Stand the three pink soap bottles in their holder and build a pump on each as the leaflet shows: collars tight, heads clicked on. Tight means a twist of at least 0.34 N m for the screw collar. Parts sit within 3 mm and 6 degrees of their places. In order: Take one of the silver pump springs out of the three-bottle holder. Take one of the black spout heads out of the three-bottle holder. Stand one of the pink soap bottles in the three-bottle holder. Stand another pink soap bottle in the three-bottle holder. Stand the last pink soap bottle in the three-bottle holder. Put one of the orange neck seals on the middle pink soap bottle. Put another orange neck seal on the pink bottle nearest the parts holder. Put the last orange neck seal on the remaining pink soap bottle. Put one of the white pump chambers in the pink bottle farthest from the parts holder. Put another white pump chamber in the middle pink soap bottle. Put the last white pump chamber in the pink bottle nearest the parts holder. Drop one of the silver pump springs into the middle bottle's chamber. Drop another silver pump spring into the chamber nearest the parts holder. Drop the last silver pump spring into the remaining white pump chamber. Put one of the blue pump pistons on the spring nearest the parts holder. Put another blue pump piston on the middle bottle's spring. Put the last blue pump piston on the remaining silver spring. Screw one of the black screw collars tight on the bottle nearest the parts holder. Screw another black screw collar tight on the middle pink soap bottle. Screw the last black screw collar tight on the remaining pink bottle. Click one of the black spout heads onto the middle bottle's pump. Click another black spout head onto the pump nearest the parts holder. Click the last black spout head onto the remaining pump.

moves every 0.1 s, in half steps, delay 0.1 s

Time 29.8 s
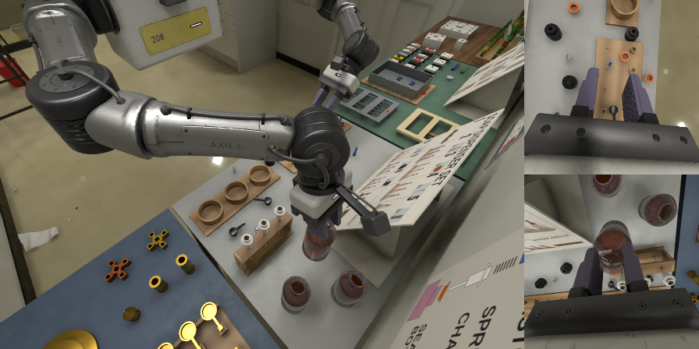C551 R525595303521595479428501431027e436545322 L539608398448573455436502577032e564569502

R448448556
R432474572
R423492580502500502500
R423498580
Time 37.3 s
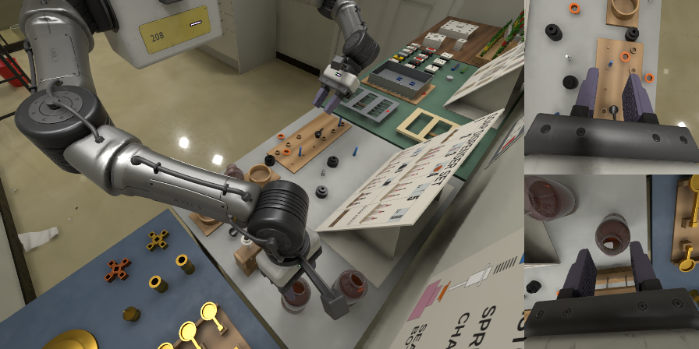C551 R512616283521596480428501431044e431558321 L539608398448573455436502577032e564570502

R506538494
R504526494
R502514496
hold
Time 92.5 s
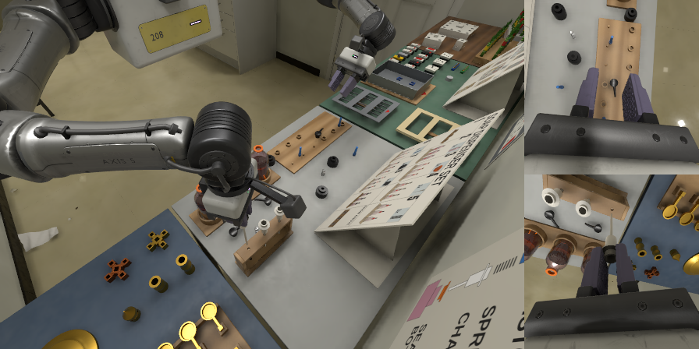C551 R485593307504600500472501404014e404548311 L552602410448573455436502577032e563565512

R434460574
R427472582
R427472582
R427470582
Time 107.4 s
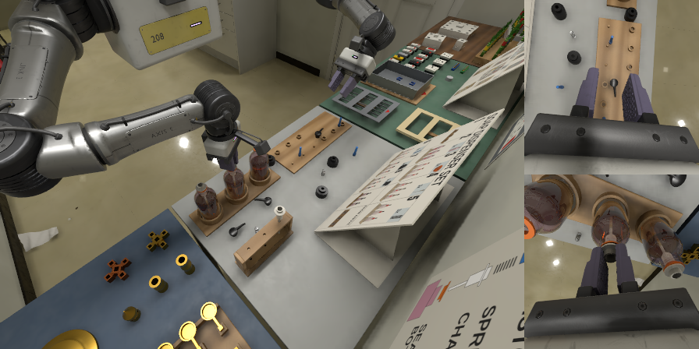C551 R475616353503600500472501404014e406564314 L552602410448573455436502577032e563564512

R500500500
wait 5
R500500500500500500515
R500500500500500500510
hold
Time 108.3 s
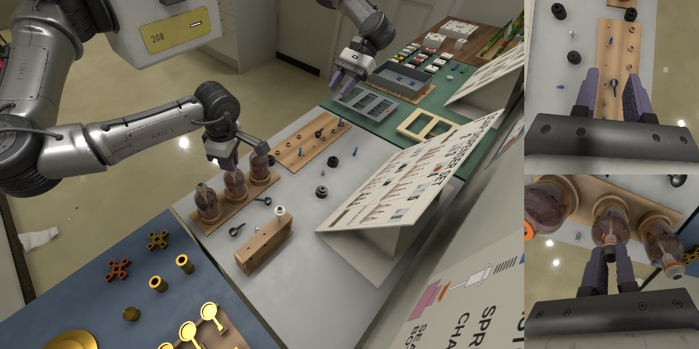C551 R475616353503600500472501404014e406564314 L552602410448573455436502577032e563564512

hold
hold
hold
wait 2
R500476500
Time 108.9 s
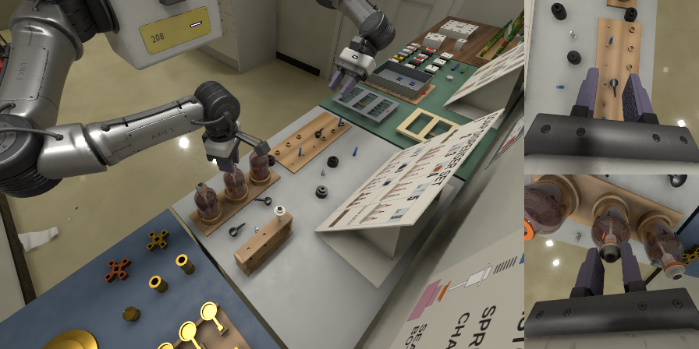C551 R475616353503600500472501404024e406564314 L552602410448573455436502577032e563564512

R504452496500500500507
R520446478
R540458458
R558480438
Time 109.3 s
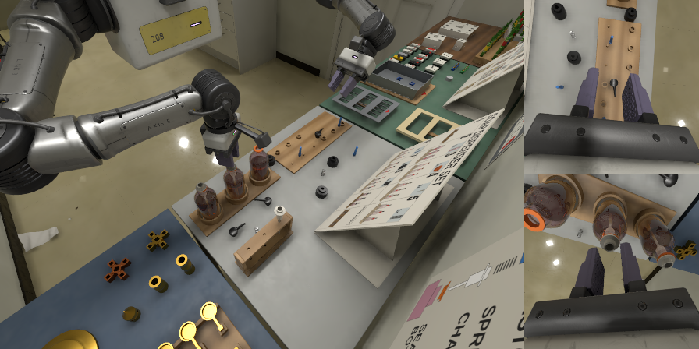C551 R478607350503600500472501404024e408559313 L552602410448573455436502577032e563564512

R568498426
R573506420
R573506420e550494512
R572508422e552492514
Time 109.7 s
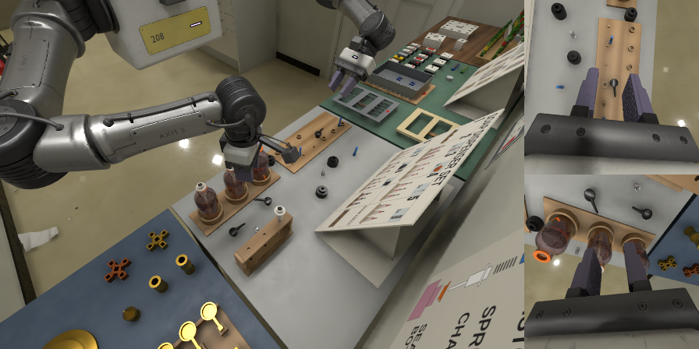C551 R492606335503600500472501404031e417558315 L552602410448573455436502577032e563564512

R568512426e556498518
R548526450e540508516
R524536476
R506530494
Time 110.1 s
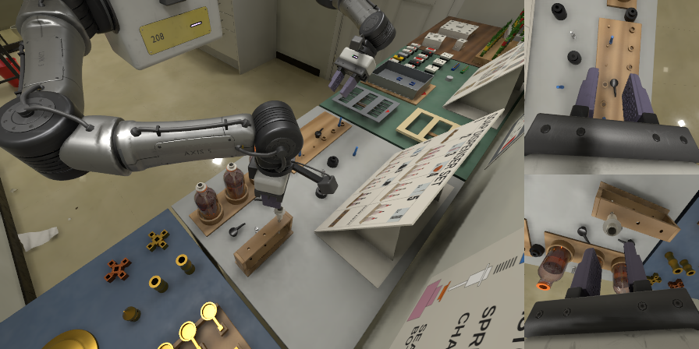C551 R505610322503600501472501404031e425559318 L552602410448573455436502577032e563565512

hold
hold
R500500498
R500504500
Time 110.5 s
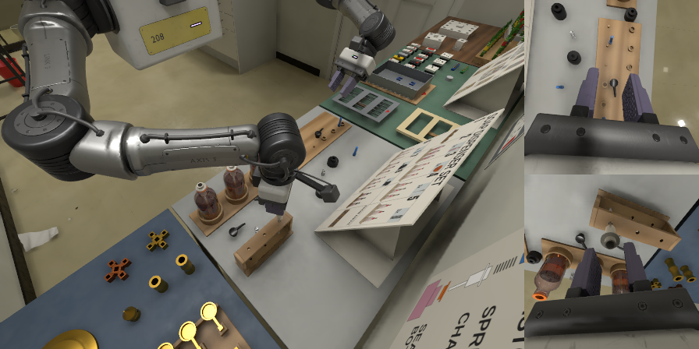C551 R505612322503600500472501404031e425560318 L552602410448573455436502577032e563565512

R500516500
R502526502
R502528502
R502522502500500498500
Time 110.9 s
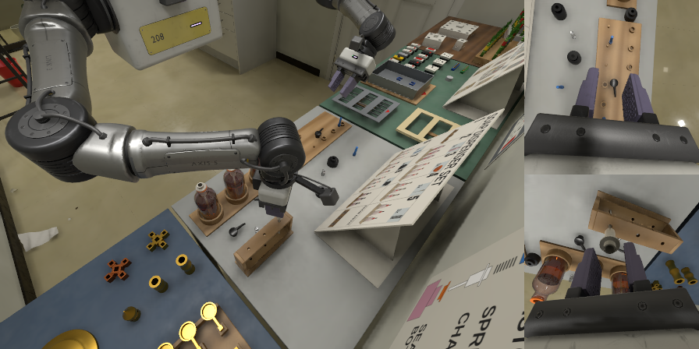C551 R505616322503600500472501404031e426562319 L552602410448573455436502577032e563565512

R502512500
hold
R500500500
R500500500500500500495
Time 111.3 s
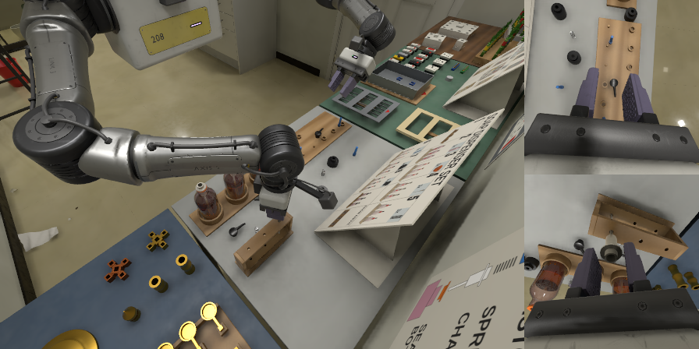C551 R505618322504600500472501404031e426563319 L552602410448573455436502577032e563565512

hold
hold
hold
R500500500500500500495
hold
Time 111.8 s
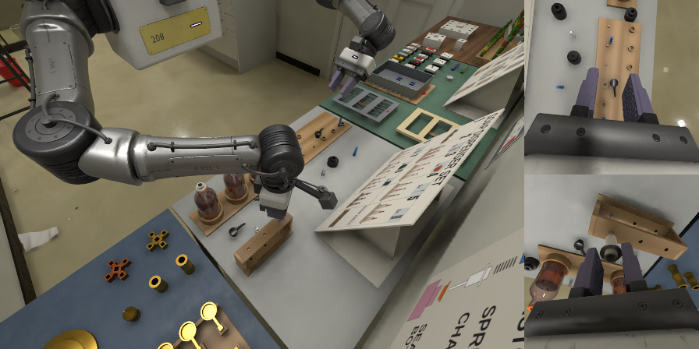C551 R505619322504600500472501404021e426563319 L552602410448573455436502577032e563565512

R500500500500500500495
hold
R500500500500500500495
hold
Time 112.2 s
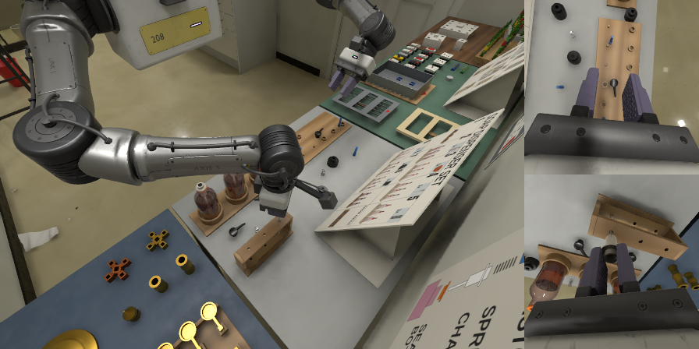C551 R505619322504600500472501404015e426563319 L552602410448573455436502577032e563565512

hold
hold
R500478500500500500496
R500454500500500500505
R502436500
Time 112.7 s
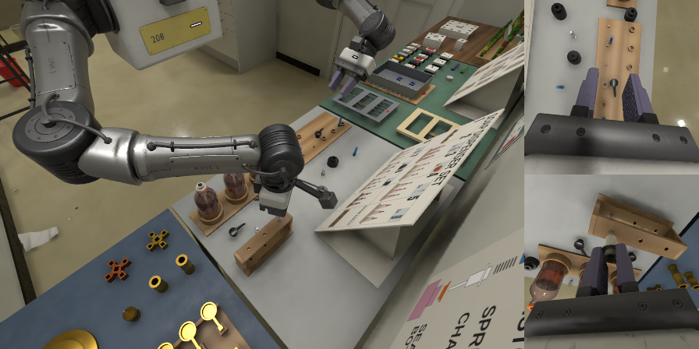C551 R505614322504600500472501404014e425561319 L552602410448573455436502577032e563565512

R500434500
R500432500e502462494
R498432502e498460494
R498432512e500466496
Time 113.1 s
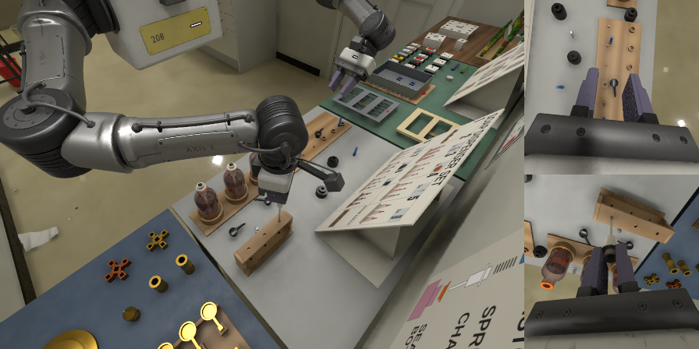C551 R505599322504600500472501404014e425553317 L552602410448573455436502577032e563564512

R492438528e498472496
R484450558e496478496
R477462584e494480496
R475470598e502488500
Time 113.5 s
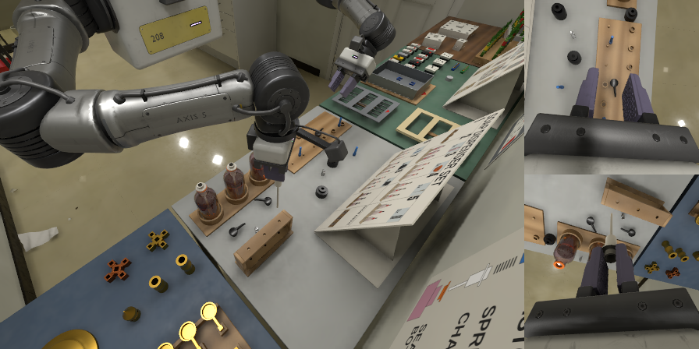C551 R502588333504600500472501404014e424548316 L552602410448573455436502577032e563564512

R473472600e506492502
R473474602e512488504
R471476602e520490508
R473476602e526488510
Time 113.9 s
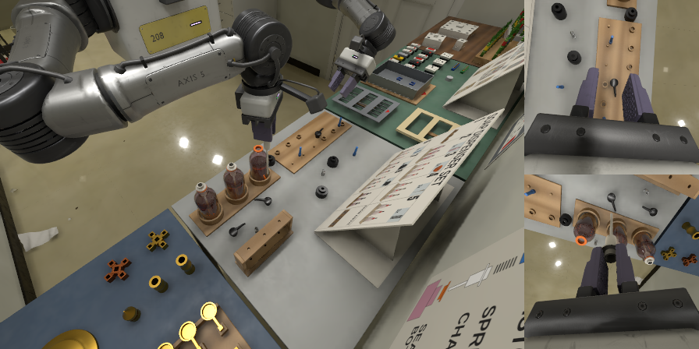C551 R496582355504600499472501404014e426546317 L552602410448573455436502577032e563564512

R475478596e528490512
R482498568
R490516538
R496522514
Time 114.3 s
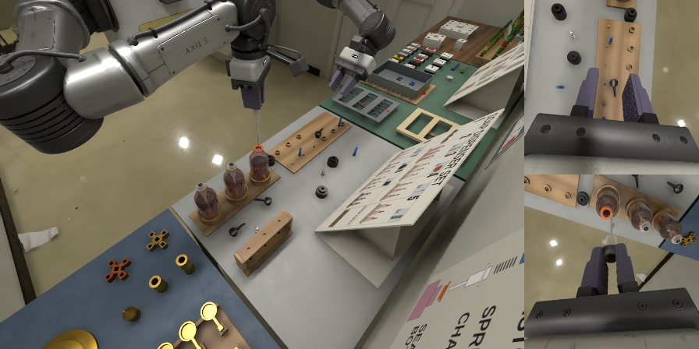C551 R493582369504600500472501404014e430546319 L552602410448573455436502577032e562564512

hold
hold
R502500500
hold
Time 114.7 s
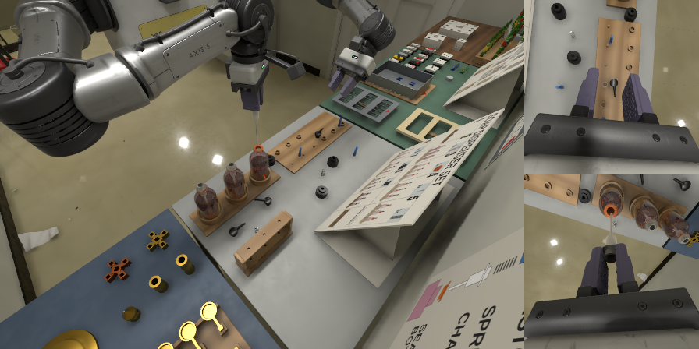C551 R492582370504600500472501404014e430547319 L552602410448573455436502577032e562564512

hold
R500514502
R500530504
R500546504
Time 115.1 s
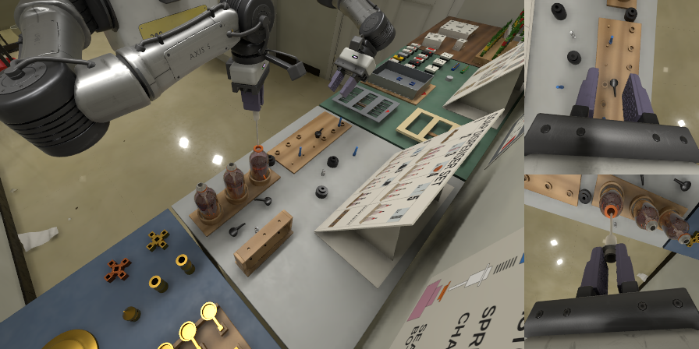C551 R493585370504600500472501404014e430548319 L552602410448573455436502577032e562564512

R500554502
R498564500
R498570500
R500568502
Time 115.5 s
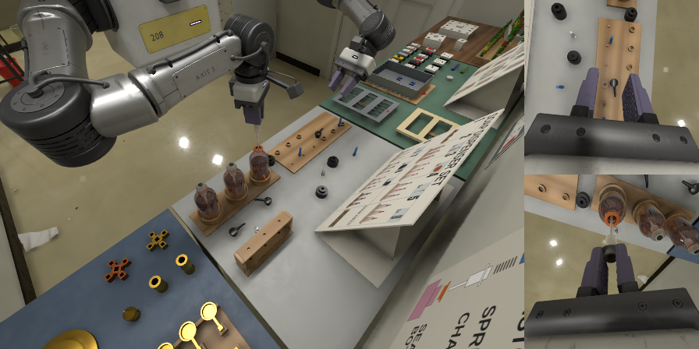C551 R492597370504600500472501404014e430556320 L552602410448573455436502577032e562564512

R500556500
R500532500
hold
hold
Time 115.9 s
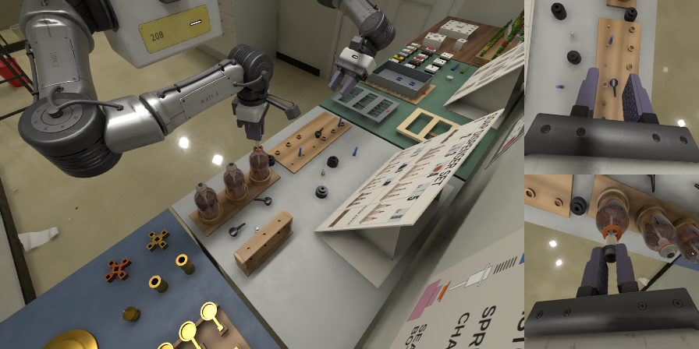C551 R492606371504600500472501404014e429561320 L552602410448573455436502577032e562564512

hold
R500502498
R502506498
R500510498
R500512500
